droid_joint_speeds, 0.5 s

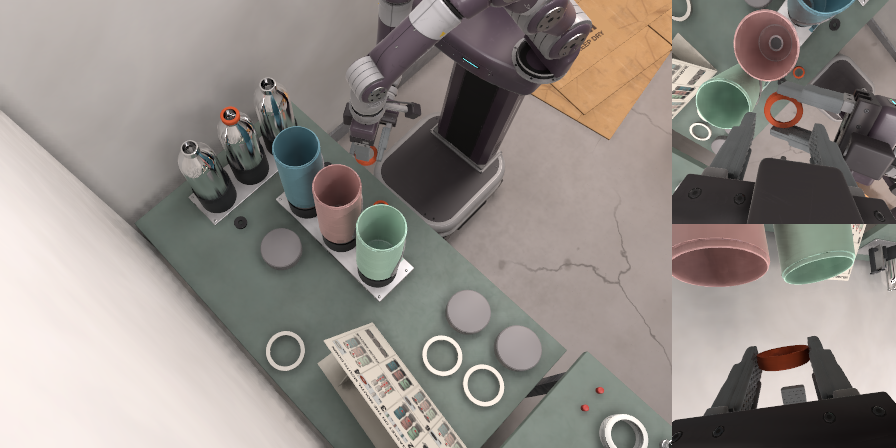R joints -30 25 40 112 1 -67 0, 480 54 468, 82 47 -34, -50 87 0, 50. L joints -18 38 -10 98 0 54 -42, 481 56 523, 0 0 -100, -87 -50 0, 59. Torso joints 834. Base. Camera 904 447 1574, -22 -27 -94, -71 70 -4

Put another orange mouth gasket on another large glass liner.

[0.03, -0.02, 0.02, 0.03, 0.00, -0.03, 0.00, 0.58, 0.02, -0.03, 0.00, 0.03, 0.02, -0.03, 0.02, 0.37, 0.000, 0.000, 0.000, 0.000]
